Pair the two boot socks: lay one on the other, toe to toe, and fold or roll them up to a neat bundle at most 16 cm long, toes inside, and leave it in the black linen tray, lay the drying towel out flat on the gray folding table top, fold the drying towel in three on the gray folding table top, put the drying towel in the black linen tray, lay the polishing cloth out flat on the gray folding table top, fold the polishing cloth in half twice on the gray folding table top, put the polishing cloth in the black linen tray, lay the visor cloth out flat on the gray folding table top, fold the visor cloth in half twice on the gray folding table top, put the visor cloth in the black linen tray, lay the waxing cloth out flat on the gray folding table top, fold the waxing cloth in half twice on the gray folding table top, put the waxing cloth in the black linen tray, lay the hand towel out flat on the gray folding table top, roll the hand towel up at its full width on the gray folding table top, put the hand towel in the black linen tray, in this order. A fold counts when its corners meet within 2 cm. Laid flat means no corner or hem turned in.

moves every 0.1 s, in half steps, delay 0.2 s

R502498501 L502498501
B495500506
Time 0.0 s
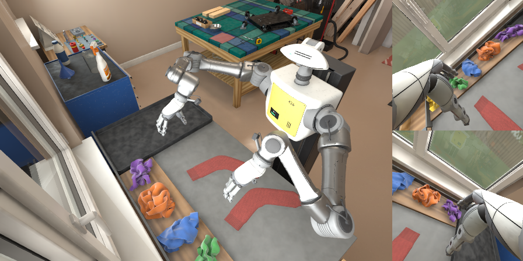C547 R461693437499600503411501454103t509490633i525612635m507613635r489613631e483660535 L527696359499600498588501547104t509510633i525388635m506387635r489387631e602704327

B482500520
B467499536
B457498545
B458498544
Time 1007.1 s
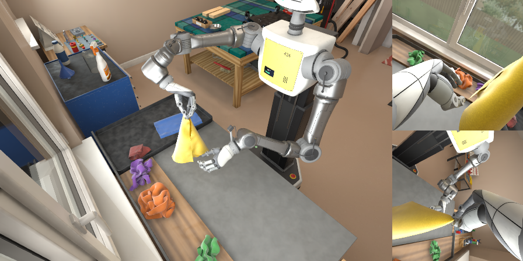C547 R478663425507580441599500511000t518546635i527551635m507551636r489551631e472631530 L493720410419551529534501594030t515472634i525426635m506426635r489426631e623731427

Rt502521491
Rt502521491
Rt502521491
Rt502521491 L499500502500502500500
Rt502521491 L493502500502504501500
Rt502521491 L484504501500506503500e491490482
Rt502521491 L481506503500510503500
Rt502521491 L478510504500510503500
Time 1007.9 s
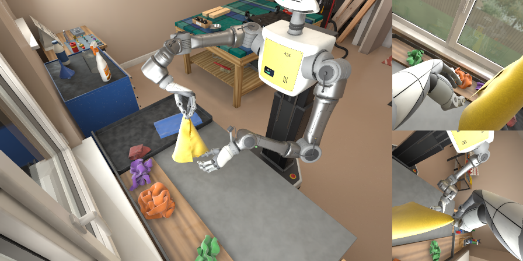C547 R478663425507580441599500511000t518546635i527551635m507551636r489551631e472631530 L492720410419551530535500594030t515472634i525426635m506426635r489426631e622731426

Rt502521491 L478510507500510503500
Rt502521491 L477508508500510503500
Rt502521491 L480508508500508503500
Rt502521491 L480512508
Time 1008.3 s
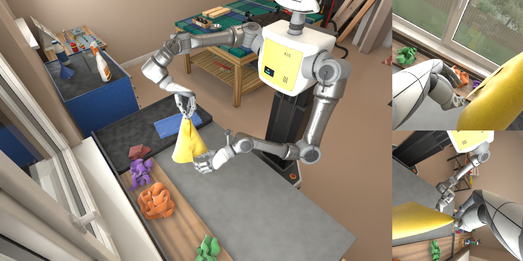C547 R478663425507580441599500511000t518546635i527551635m507551636r489551631e472631530 L487723411420549536541501591030t515472634i525426635m506426635r489426631e620729422

Rt502521491 L479512512
Rt502521491 L480510515
Rt502521491 L480512515500500500500
Rt502521491 L484508513
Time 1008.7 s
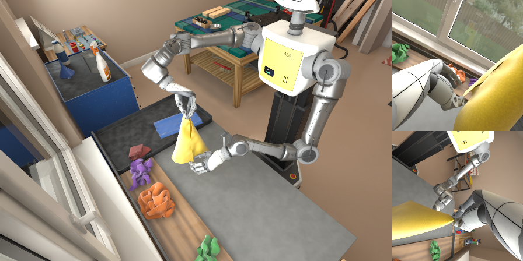C547 R478663425507580441599500511000t518546635i527551635m507551636r489551631e472631530 L482725413421548539545501589030t515472634i525426635m506426635r489426631e617728423

Rt502521491 L487506508
Rt502521491 L495502504
Rt502521491
Rt502521491
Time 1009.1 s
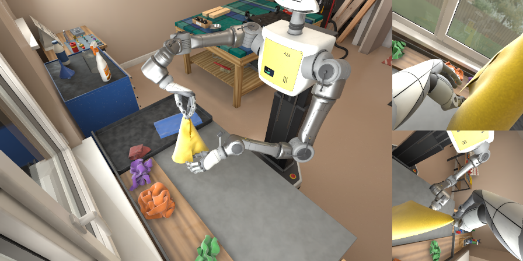C547 R478663425507580441599500511000t518546635i527551635m507551636r489551631e472631530 L478727415421548539545501589030t515472634i525426635m506426635r489426631e613729426

Rt502521491
Rt502521491 L502498501
Rt502521491
Rt502521491
Rt502521491
Rt502521491
Rt502521491 L499498502
Rt502521491
Rt502521491
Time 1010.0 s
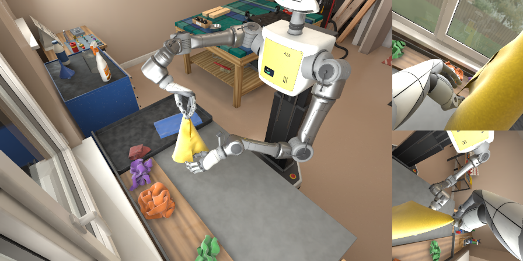C547 R478663425507580441599500511000t518546635i527551635m507551636r489551631e472631530 L478728415421548539545501589030t515472634i525426635m506426635r489426631e613729426

Rt502521491 L502498501
Rt502521491
Rt502521491
Rt502521491 Lm500501500r500501500
Rt502521491 Lt500497500i500503500m500504500r500504500
Rt502521491 Lt501496500i500504500m500505500r500505500
Rt502521491 Li500504500m500505500r500505500
Rt502521491 Lt500497500i500504500m500505500r500505500
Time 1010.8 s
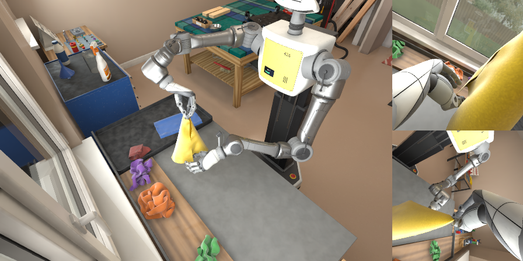C547 R478663425507580441599500511000t518546635i527551635m507551636r489551631e472631530 L477728416421548539545501589029t515472634i525427635m506427635r489427631e612729427

Rt502521491 Lt500497500i500504500m500505500r500505500
Rt502521491 Li500504500m500505500r500505500
Rt502521491 Lt500497500i500504500m500505500r500505500
Rt502521491 Lt500497500i500504500m500505500r500505500
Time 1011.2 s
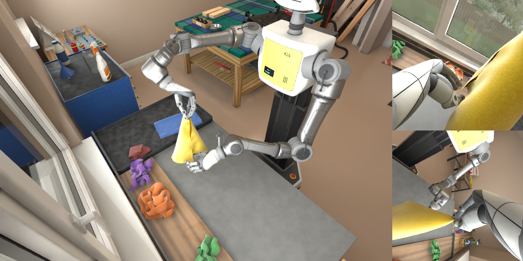C547 R478663425507580441599500511000t518546635i527551635m507551636r489551631e472631530 L477728416421548539545501589018t516468634i525432635m506434635r489434631e612729427

Rt502521491 Lt501497500i500504500m500505500r500505500
Rt502521491 Lt501497500i500505500m500505500r500505500
Rt502521491 Lt501497500i500505500m500505500r500505500
Rt502521491 Lt501497501i500505500
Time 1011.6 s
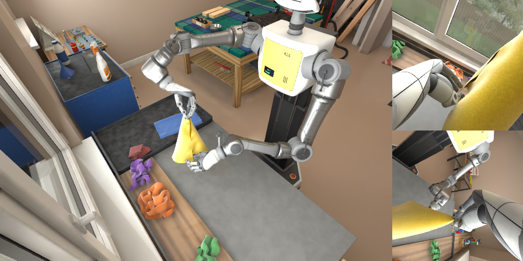C547 R478663425507580441599500511000t518546635i527551635m507551636r489551631e472631530 L477728416421548539545501589009t516464634i525437635m506440635r489440632e612729427

Rt502521491 Lt501497501i500505500m500505500r500505500
Rt502521491 Lt501496500i500505500m500505500r500505500
Rt502521491 Lt501494500i500505500
Rt502521491 Lt501493500i500505499
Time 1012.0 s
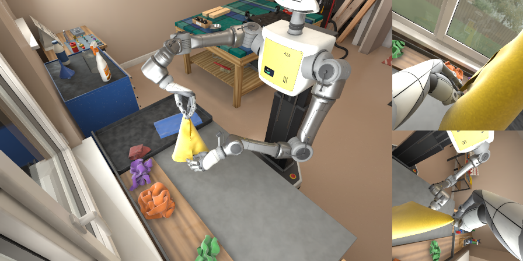C547 R478663425507580441599500511000t518546635i527551635m507551636r489551631e472631530 L477728416421548539545501589001t517461635i525443636m506445636r489445632e612729427

Rt502521491
Rt502521491 Lt501494498i499503499
Rt502521491 Lt501489497i498506498m500504498
Rt502521491 Lt502485495i497509497m499506497
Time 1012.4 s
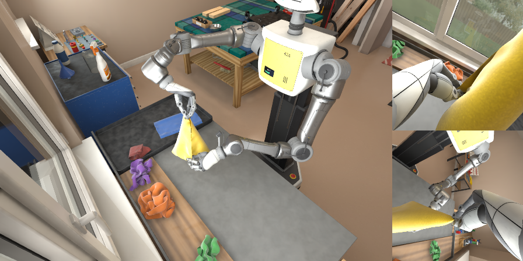C547 R478663425507580441599500511000t518546635i527551635m507551636r489551631e472631530 L477728416421548539545501589000t517459636i526446636m507447637r489449632e612729427

Rt502521491 Lt502484495
Rt502521491 Lt502484495
Rt502521491 Lt502485495m500505497
Rt502521491 Lt502485495
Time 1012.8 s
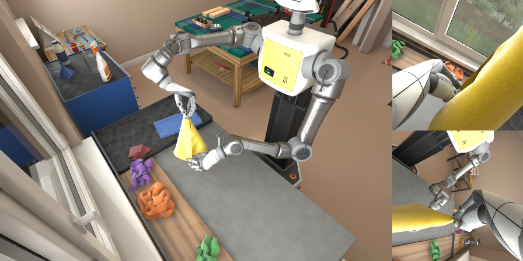C547 R478663425507580441599500511000t518546635i527551635m507551636r489551631e472631530 L477728416421548539545501589000t517459636i525446636m506447637r489449632e612729427

Rt502521491 Lt502485495
Rt502521491 Lt502485495
Rt502521491 Lt502485495
Rt502521491 Lt502485495
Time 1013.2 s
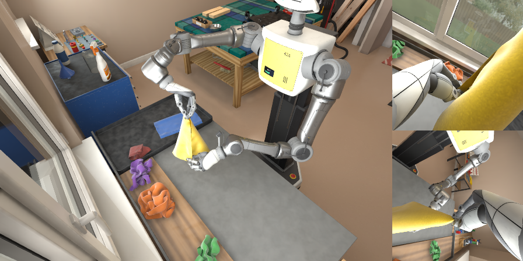C547 R478663425507580441599500511000t518546635i527551635m507551636r489551631e472631530 L477728416421548539545501589000t517459636i525446636m507447636r489449632e612729427

Rt502521491 Lt502485495
Rt502521491 Lt502485495
Rt502521491 Lt502485495
Rt502521491 Lt502481494i497510496m499506497
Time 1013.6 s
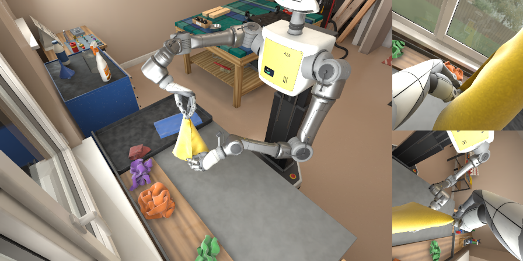C547 R478663425507580441599500511000t518546635i527551635m507551636r489551631e472631530 L477728416421548539545501589000t517459636i525446636m507447636r489449632e612729427

Rt502521491 Lt503475491i496513495m499508496
Rt502521491 Lt503475490i496514494
Rt502521491 Lt503475490
Rt502521491 Lt503475490
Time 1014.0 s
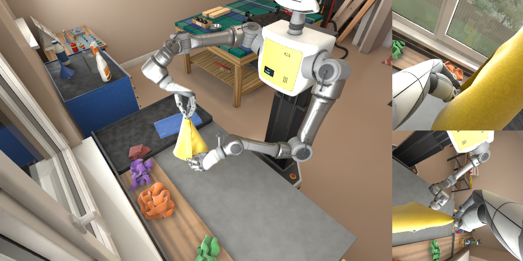C547 R478663425507580441599500511000t518546635i527551635m507551636r489551631e472631530 L477728416421548539545501589000t517459636i525446636m506448636r489449632e612729427

Rt502521491 Lt503474490
Rt502521491 Lt503474490
Rt502521491 Lt503474490
Rt502521491 Lt503474490
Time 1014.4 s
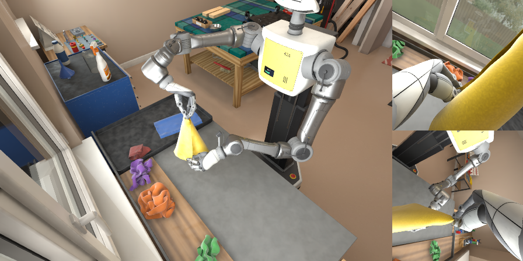C547 R478663425507580441599500511000t518546635i527551635m507551636r489551631e472631530 L477728416421548539545501589000t517459636i524447635m506448636r489449632e612729427

Rt502521491 Lt503474490
Rt502521491 Lt503474490
Rt502521491 Lt503474490
Rt502521491 Lt503474490
Rt502521491 Lt503474490
Rt502521491 Lt503474490
Rt502521491 Lt503474490
Rt502521491 Lt503474490
R502500504502502501500t502521491 L507496497t503474490
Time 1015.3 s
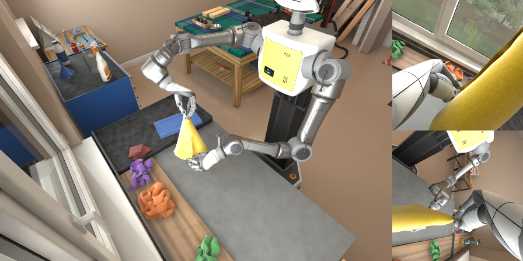C547 R478663425507580441599500511000t518546635i527551635m507551636r489551631e472631530 L477728416421548539545501589000t517459636i524447635m506448636r489449632e612729426

R501504508504508498500t502521491 L515490489498502496500t503474490
R500510514507514497500t502521491 L528484478496504492500t503474490
R498514520509518494500t502521491 L536478469494508491500t503474490e522474430
R497516525512522494500t502521491 L541472463492508490500t503474490
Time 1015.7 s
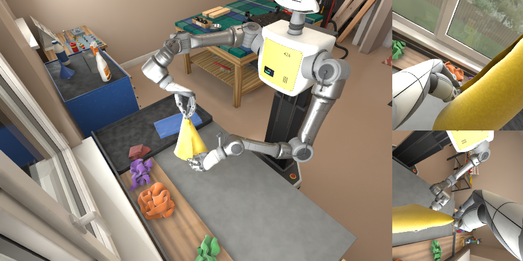C547 R478664425505581442600499508000t518546635i527551635m507551636r489551631e472631531 L478727415422549539545501589000t517459636i524447635m506448636r489449632e613728425

R498518528512524494500t502521491 L543468462494508488500t503474490
R498518528512524494500t502521491 L543468466494508488500t503474490
R499518526512524494500t502521491 L539468471492510487500t503474490e523454428
R497516525512524494500t502521491 L536468476492510487500t503474490
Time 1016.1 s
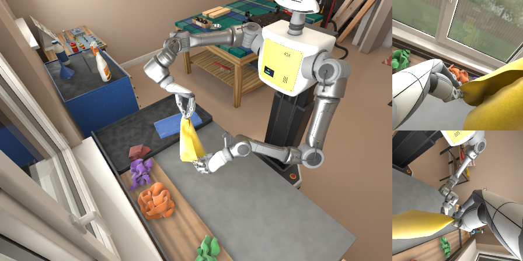C547 R476668430500585448600495493000t518546635i527551635m507551635r489551631e470632538 L487722407428556540549501587000t517459636i524447635m506448636r489449632e620723411

R497516525512524494500t502521491 L532470478492508487500t503474490
R496518524513522492500t502521491 L529468483492508487500t503474490
R496516524510520490500t502521491 L527466489490512483500t503474490
R496514524508520486500t502522491 L525466493488514482500t503474490
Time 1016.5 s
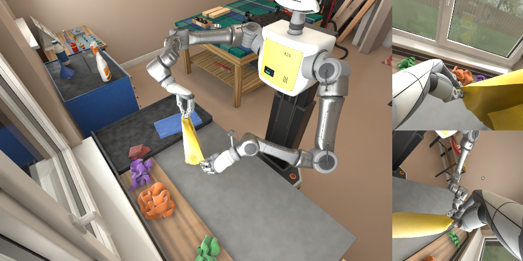C547 R475672436496590456596492474000t518545635i527551635m507551635r489551631e469631545 L494716402436565541555501584000t517459636i524447635m506448636r489449632e625714398

R496516524508520486500t502522492 L521462495489514480500t503474490
R496518524508518486500t502522492 L518460495488514479500t503474490e482430446
R497518522506518485500t502522491 L519460497486514478500t503474490
R498518523506518485500t502522491 L519460497487514476500t503474490
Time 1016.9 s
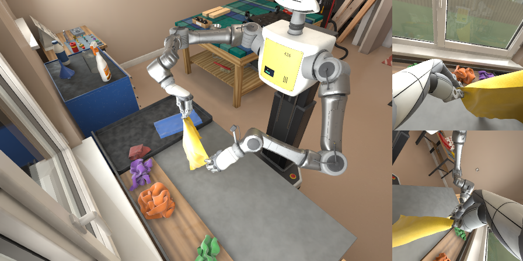C547 R474676441498593463590486460000t518545635i527551635m507551635r489551631e469633550 L499710400448575541562500579000t517459636i524447635m506448636r489449632e625704387

R498516523506518485500t502522491 L519460497489514478500t503474490
R497516522506518485500t502522491 L520458499488514479500t503474490
R495518521506520485500t502522491e500504517 L519458501488514479500t503474490
R498516520506518485500t502522491 L517458504489514478500t503474490
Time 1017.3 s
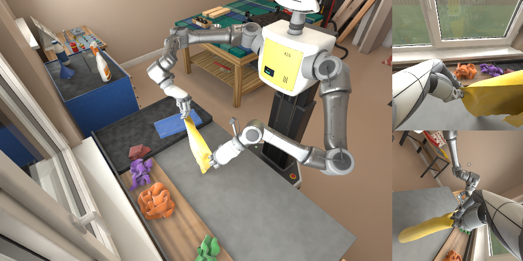C547 R474680446504595468582479448000t518545635i527551635m507551635r489551631e469635556 L503702399465585538569496572000t517459636i524447635m506448636r489449632e622689378

R498514520508518486500t502522491 L517458504487514476500t503474490
R497516522508518486500t502522491 L515456506486514478500t503474490
R497518522506518485500t502522491 L514456508488514479500t503474490
R497518522505518486500t502522491 L513460506489512480500t503474490
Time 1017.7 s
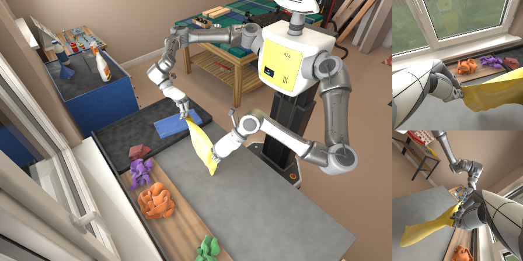C547 R473684450510595472572473436000t518545635i527551635m507551635r489551631e469635561 L507694399482593533575491566000t517459636i524447635m506449636r489449632e616677373

R497514518505514489500t502521491 L508470506491510484500t503474490
R499508512505508493500t502521491 L507480505494506488500t503474490
Rt502521491 Lt503474490
Rt502521491 Lt503474490
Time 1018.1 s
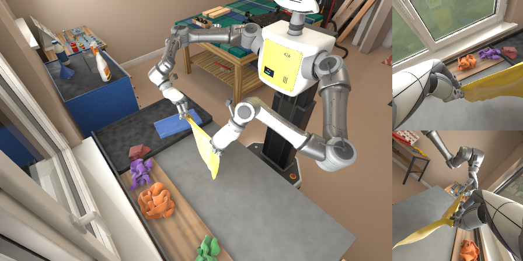C547 R473688454517595474560469427000t518546635i527552635m507551635r489551631e469637565 L510686401498596526579486560000t517459636i525446635m506449636r489449632e610667371

Rt502521491 Lt503474490
Rt502521491 Lt503474490
Rt502521491 Lt503474490
R498500506t502521491 Lt503474490
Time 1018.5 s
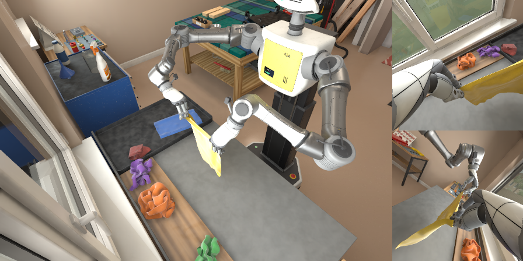C547 R473688454518595474559469425000t518546635i527552635m507551635r489551631e469637566 L510686402501597525579484559000t517459636i525446635m506449636r489449632e608666371

Rt502521491 Lt503474490
Rt502521491 Lt503474490
R499498504t502521491 Lt503474490
Rt502521491 Lt503474490
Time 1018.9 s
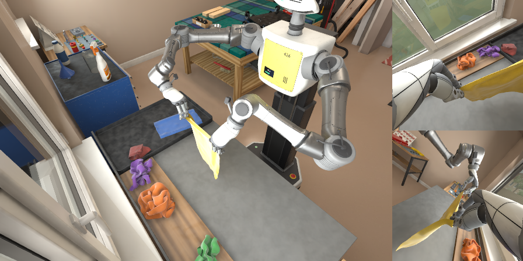C547 R473689454518595474559469425000t518546635i527552635m507551635r489551631e469637566 L510686402501597525579484559000t517459636i525446635m506449636r489449632e608666371

Rt502521491 Lt503474490
Rt502521491 Lt503474490
Rt502521491 Lt503474490
Rt502521491 Lt503474490
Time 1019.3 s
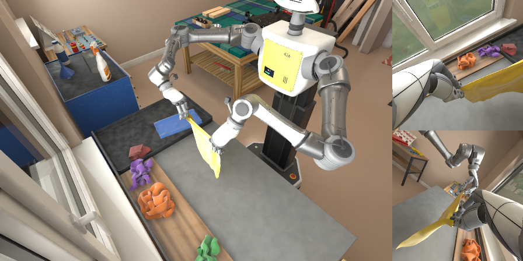C547 R473688454518595474559469425000t518546635i527552635m507551635r489551631e469637566 L510686402501597525579484559000t517459636i525446635m506449636r489449632e608666371

Rt502521491 Lt503474490
Rt502521491 Lt503474490
Rt502521491 Lt503474490
Rt502521491 Lt503474490
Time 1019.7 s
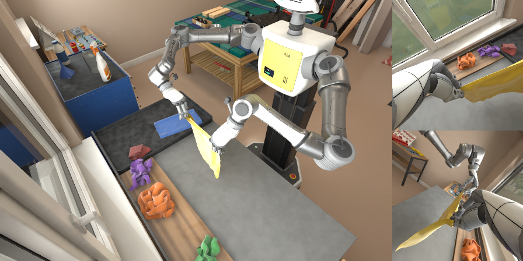C547 R473688454518595474559469425000t518546635i527552635m507551635r489551631e469637566 L510686402501597525579484559000t517459636i525446635m506449636r489449632e608666371

Rt502521491 Lt503474490
Rt502521491 Lt503474490
Rt502521491 Lt503474490
Rt502521491 Lt503474490
R501498506t502521491 L504498498t503474490
R505500506500500500500t502521491 L508500503t503474490
R511500508498500499500t502521491 L511500508501500498500t503474490
R519502511497500498500t502521491 L515502513502500497500t503474490
R524502514t502521491 L519502518505500496500t503474490e504496498
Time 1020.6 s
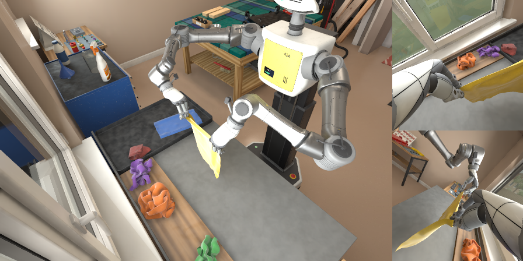C547 R473689454518595474559469425000t518546635i527552635m507551635r489551631e470637566 L510686402501597525579484559000t517459636i525446635m506449636r489449632e608666371

R527504517498500499500t502521491 L523502519506500495500t503474490
R530504521t502521491 L528502519507500493500t503474490
R534506524t502521491e502496521 L532504520506500492500t503474490
R538504526t502521491 L537504524507500490500t503474490e507502500
